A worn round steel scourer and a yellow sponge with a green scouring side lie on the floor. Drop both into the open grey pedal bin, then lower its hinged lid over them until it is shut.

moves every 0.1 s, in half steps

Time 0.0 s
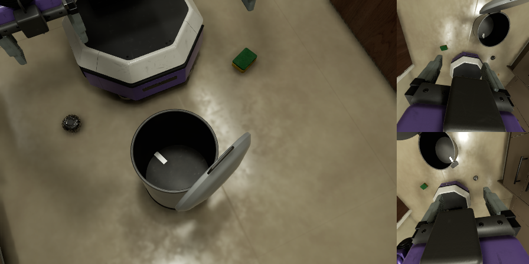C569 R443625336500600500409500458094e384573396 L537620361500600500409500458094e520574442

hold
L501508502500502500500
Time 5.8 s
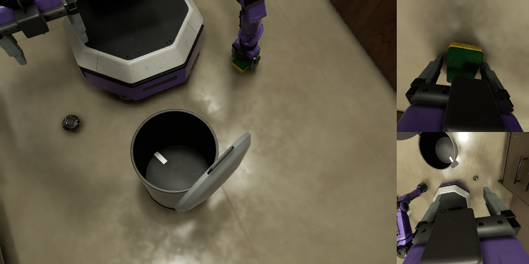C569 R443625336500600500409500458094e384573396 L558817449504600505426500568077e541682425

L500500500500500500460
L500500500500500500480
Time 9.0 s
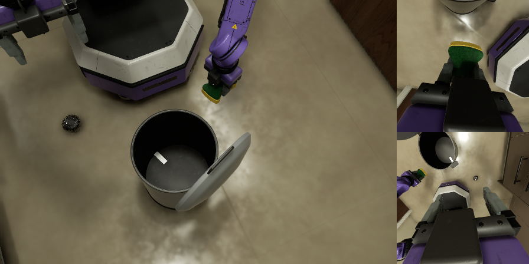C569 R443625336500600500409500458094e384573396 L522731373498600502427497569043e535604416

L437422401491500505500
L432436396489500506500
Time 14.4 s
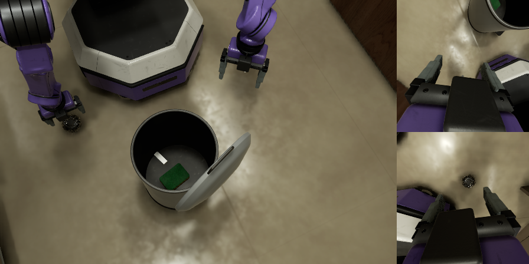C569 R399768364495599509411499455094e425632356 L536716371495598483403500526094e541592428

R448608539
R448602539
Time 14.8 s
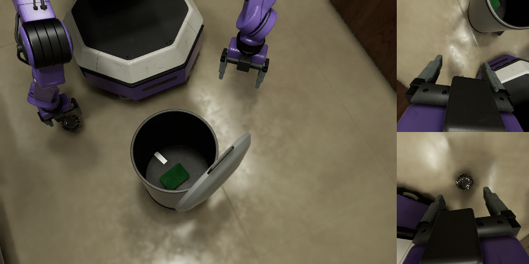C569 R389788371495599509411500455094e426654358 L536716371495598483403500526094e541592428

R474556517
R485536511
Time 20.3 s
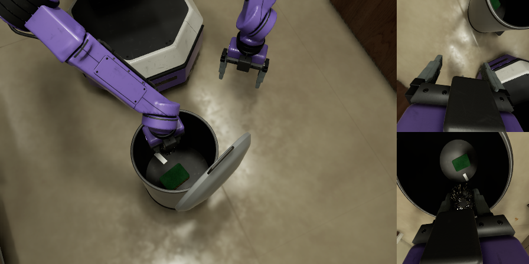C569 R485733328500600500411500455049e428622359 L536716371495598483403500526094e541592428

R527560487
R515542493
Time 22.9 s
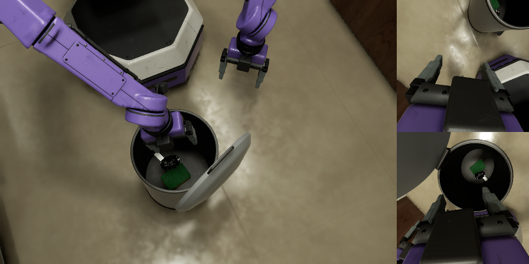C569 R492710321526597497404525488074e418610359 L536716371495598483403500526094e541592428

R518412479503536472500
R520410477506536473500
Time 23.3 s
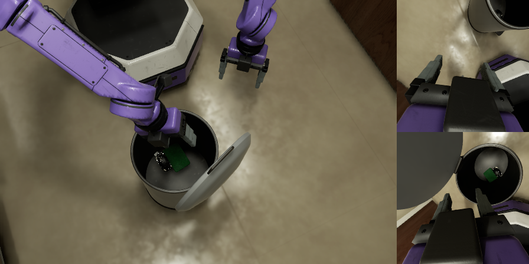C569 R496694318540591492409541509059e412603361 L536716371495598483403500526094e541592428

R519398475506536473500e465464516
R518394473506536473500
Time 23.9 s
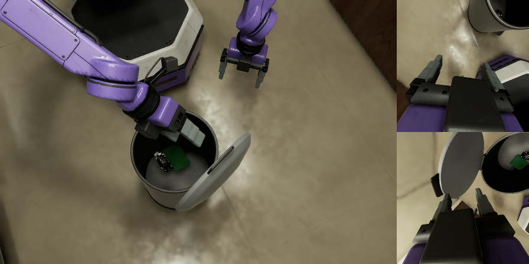C569 R501668311558579480430561538059e405593366 L536716371495598483403500526094e541592428

R520434470502528474500
R519456475501522478500
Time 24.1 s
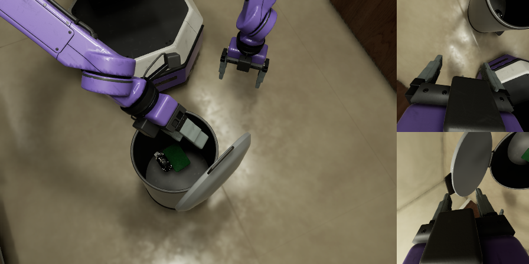C569 R502661308562574475439566545059e404592368 L536716371495598483403500526094e541592428

R517478482501516485500
R513494489501510491500
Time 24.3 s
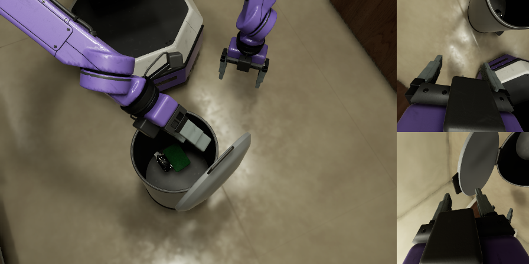C569 R504658306565571472445568548059e405591368 L536716371495598483403500526094e541592428

R509502495501506496500
hold
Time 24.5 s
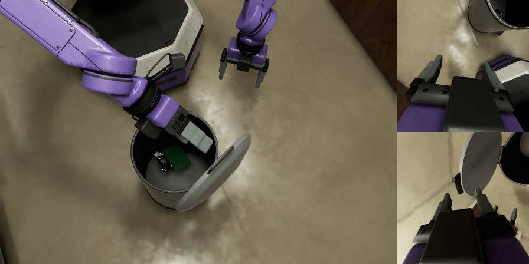C569 R505659305565570471448569550059e406591368 L536716371495598483403500526094e541592428

hold
hold
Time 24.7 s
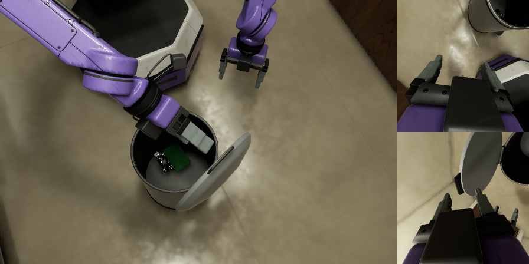C569 R505659305565570471448569550059e406591368 L536716371495598483403500526094e541592428

hold
R511512496
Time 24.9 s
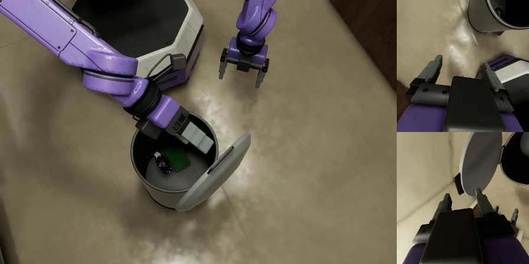C569 R505659305565570471448569550059e406591368 L536716371495598483403500526094e541592428

R525524492
R540542487499500498500
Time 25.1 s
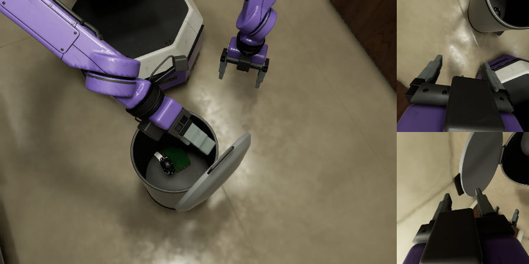C569 R507660305565570471448569550059e408593367 L536716371495598483403500526094e541592428

R547548482
R545548483
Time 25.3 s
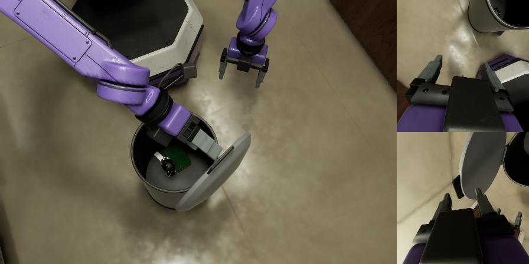C569 R510665303565570471448570550059e411596366 L536716371495598483403500526094e541592428

R539540485
R526528489
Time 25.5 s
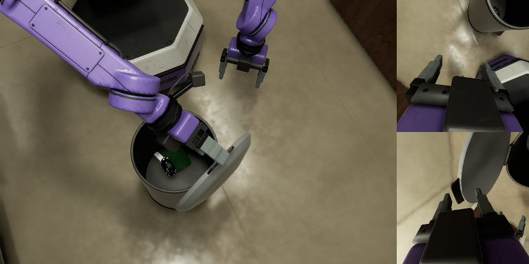C569 R513668302566570471448570550059e415599364 L536716371495598483403500526094e541592428

R516518492
hold
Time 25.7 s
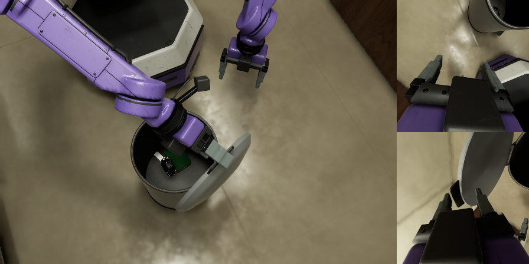C569 R516670301566569471448570550059e417601363 L536716371495598483403500526094e541592428

hold
hold
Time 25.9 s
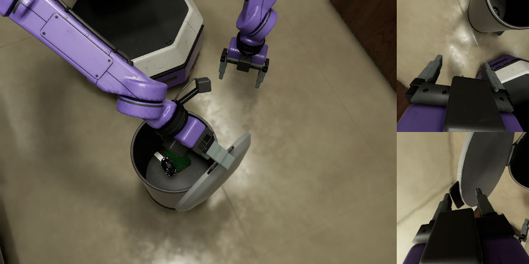C569 R516671301566569470449570550059e417602363 L536716371495598483403500526094e541592428

hold
R491498509497500497482
R478498522493500492500
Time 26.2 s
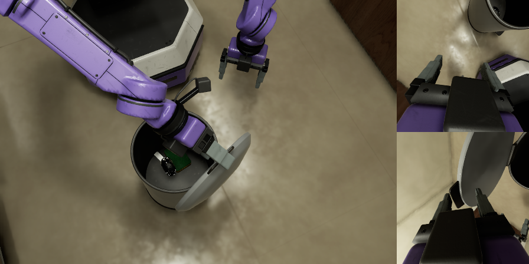C569 R516671301566569470449570549051e417601363 L536716371495598483403500526094e541592428

R458496539487500487500
R442502555484500484500
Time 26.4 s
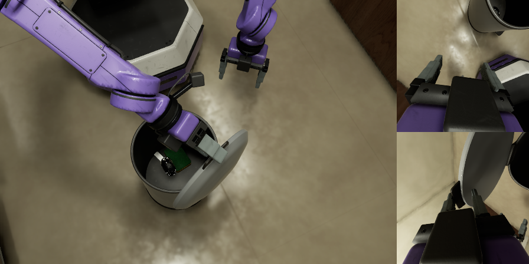C569 R513670304568565468451574547041e413598364 L536716371495598483403500526094e541592428

R432508567484500482500
R423514574484500482500
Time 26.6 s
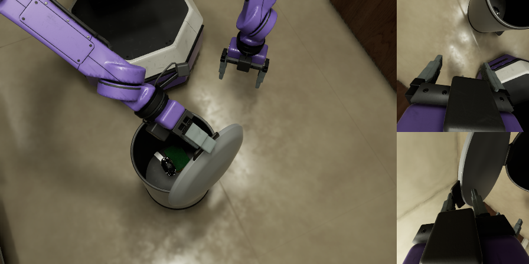C569 R508670309572560464456579543041e407594366 L536716371495598483403500526094e541592428

R422526577486500484500e434472518
R422534577487500487500
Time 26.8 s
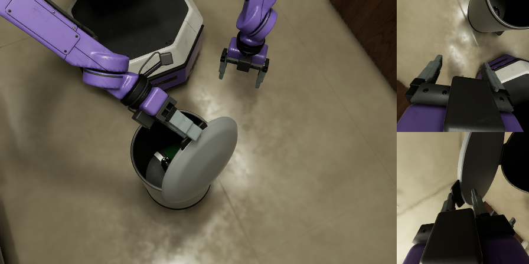C569 R501672316575554461460583539041e400591368 L536716371495598483403500526094e541592428

R424540576490500489500
R423544574491498491500
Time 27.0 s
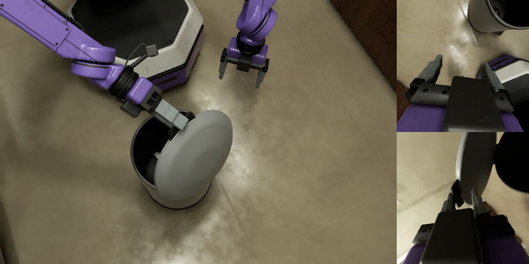C569 R496674321576551460462585536041e396590369 L536716371495598483403500526094e541592428

R425552571492498490500
R427558571493500492500
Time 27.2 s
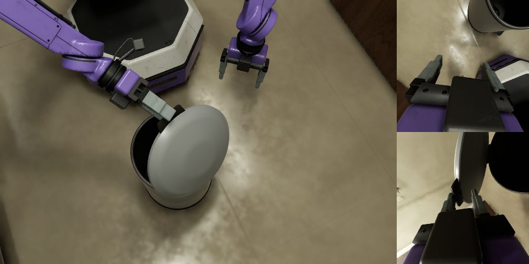C569 R487679329578546458466588533041e391591369 L536716371495598483403500526094e541592428

R431568565493500492500
R436574559494500494500e484544470
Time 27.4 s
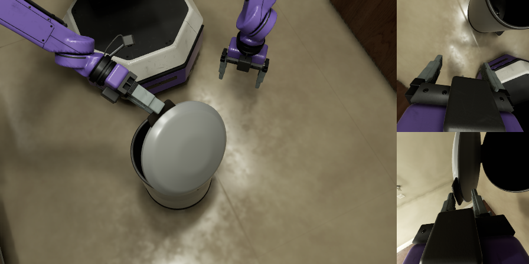C569 R481685335579543457468590531041e388593367 L536716371495598483403500526094e541592428

R444586553496500495500e491558459
R451594548497500497500
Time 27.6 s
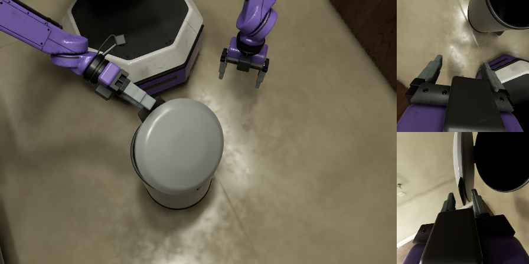C569 R476692339580541456470591529041e387598364 L536716371495598483403500526094e541592428

R458604544
R464610537497500499500
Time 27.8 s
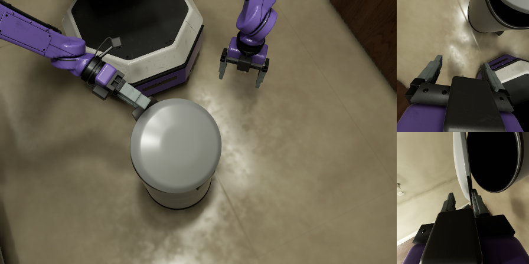C569 R472700343580540456470591529041e388605359 L536716371495598483403500526094e541592428

R472608528
R479600520
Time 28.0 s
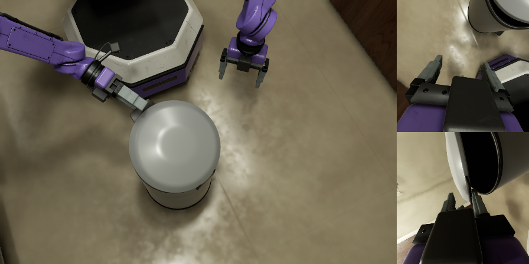C569 R470708345580540456470591528041e389614355 L536716371495598483403500526094e541592428

R487580513
R494562506
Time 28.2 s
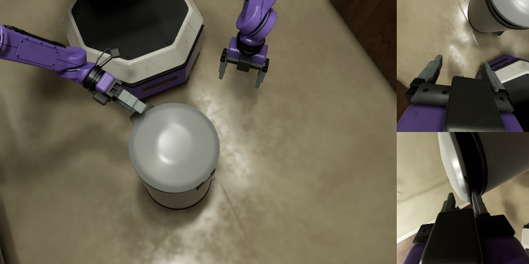C569 R468718347581539456471591528041e390622353 L536716371495598483403500526094e541592428

R497542503499500498500
R496530501496500495500
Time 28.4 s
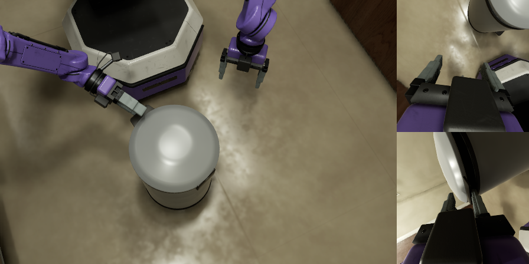C569 R468722347581539456471592528041e391626352 L536716371495598483403500526094e541592428

R498520501496500495500
R498514501496500495500
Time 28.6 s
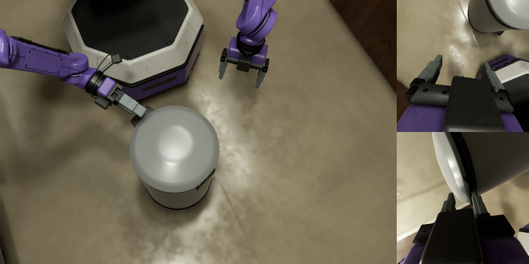C569 R468724348581537455473592527041e391629351 L536716371495598483403500526094e541592428

R500510500497500497500
R499510503497500497500
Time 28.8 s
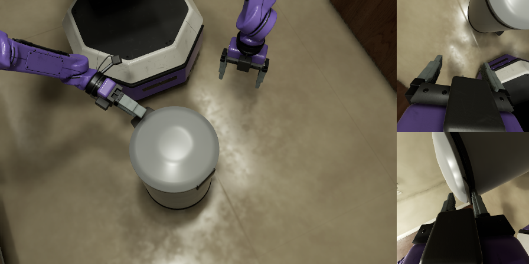C569 R467725348582536455474593526041e391631351 L536716371495598483403500526094e541592428

R500510500497500497500
R501510502497500497500
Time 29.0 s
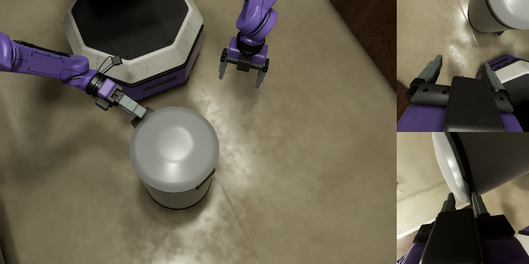C569 R467726348582535454474593525041e391632351 L536716371495598483403500526094e541592428

R500508500497500497500
R500508500497500497500
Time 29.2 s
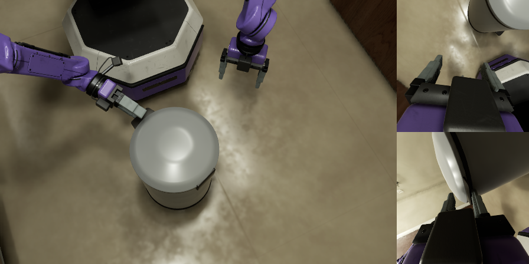C569 R468727348582533454475594524041e391634351 L536716371495598483403500526094e541592428

R500510500496500495500
R498510501
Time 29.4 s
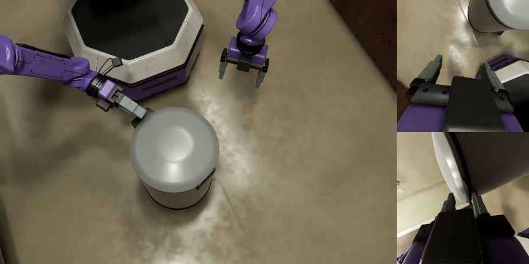C569 R468728348583532454476594523041e392635350 L536716371495598483403500526094e541592428

hold
hold
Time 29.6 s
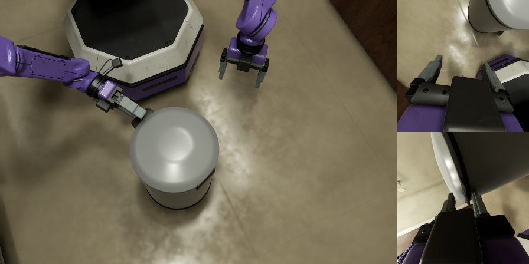C569 R467729348583531454477595522041e391637350 L536716371495598483403500526094e541592428

R500500500
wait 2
R493500504
R484500509
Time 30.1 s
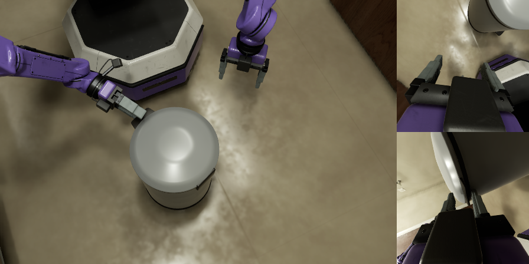C569 R467729348583531454477595522041e391637350 L536716371495598483403500526094e541592428

R466500520
R453500528498500501540
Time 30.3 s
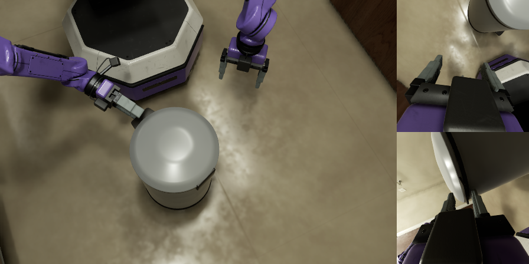C569 R465729349583531453478595522041e390637351 L536716371495598483403500526094e541592428

R435500539498500501540
R425500542499500498540
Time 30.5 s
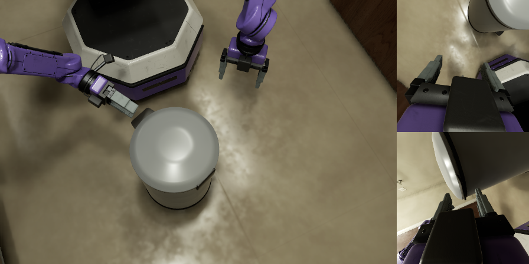C569 R460729352583531453477595522074e386637351 L536716371495598483403500526094e541592428

R427500539499500498520
R434500537
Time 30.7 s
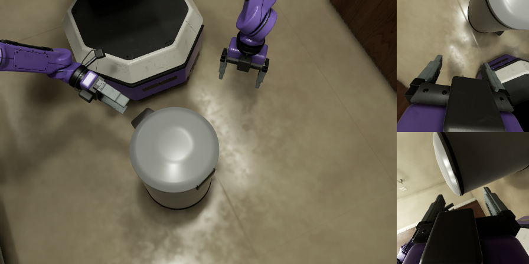C569 R453729356583530453478595522094e381638352 L536716371495598483403500526094e541592428

R452500527500500500500
R466500520
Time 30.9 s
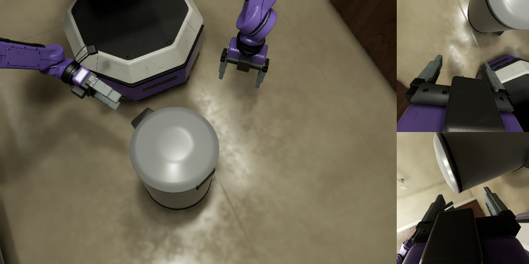C569 R449729358583530453478595522094e378638353 L536716371495598483403500526094e541592428

R482500510
hold
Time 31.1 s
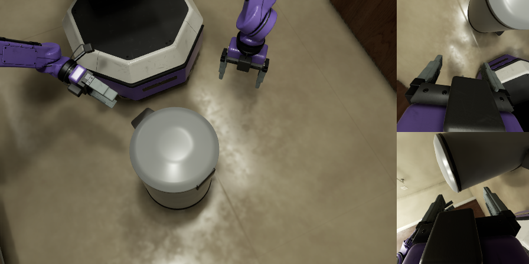C569 R446729360583530453478595522094e376638353 L536716371495598483403500526094e541592428

hold
hold
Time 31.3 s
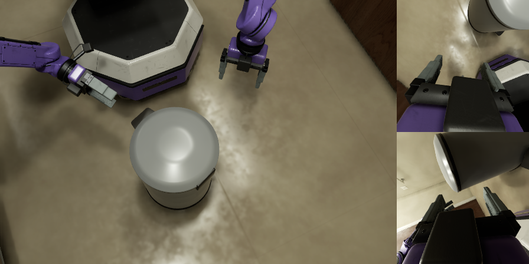C569 R446729360583530453478595522094e376638353 L536716371495598483403500526094e541592428

hold
hold
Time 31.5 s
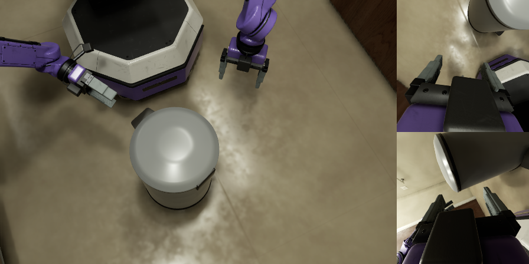C569 R446729360583530453478595522094e376638353 L536716371495598483403500526094e541592428

hold
hold
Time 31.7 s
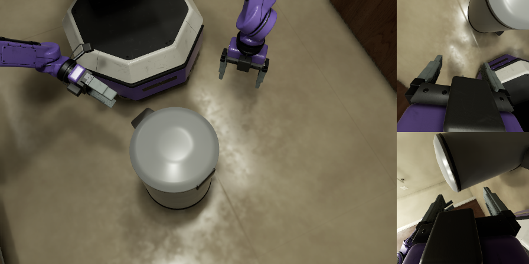C569 R446729360583530453478595522094e376638353 L536716371495598483403500526094e541592428

hold
hold
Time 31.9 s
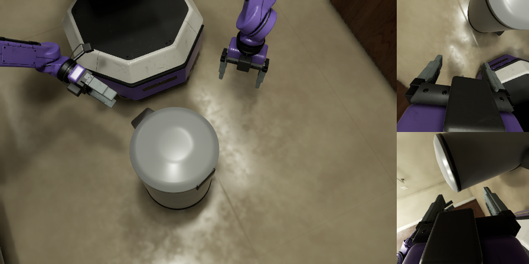C569 R446729360583530453478595522094e376638353 L536716371495598483403500526094e541592428

done
